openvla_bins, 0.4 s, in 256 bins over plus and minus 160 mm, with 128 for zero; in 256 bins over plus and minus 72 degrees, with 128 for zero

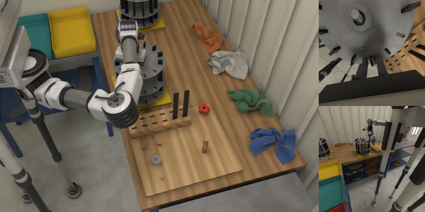R -110 -134 1361, 0 64 77, 97 17 -15, 24. Base. Camera 1987, 0 -64 -77

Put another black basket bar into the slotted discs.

130 117 114 128 129 129 57 128 128 128
